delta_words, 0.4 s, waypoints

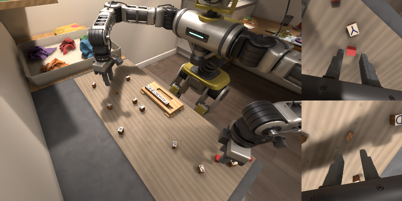R -195 427 527, 0 100 0, -25 1 -97, 32. L 250 449 178, 0 100 0, -45 0 -89, 31. Base. Camera 513, 1 73 68, 100 -2 0

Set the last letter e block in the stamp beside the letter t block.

R left 99 down 15 away 38 ccw 13 close 1 L right 0 B500500500
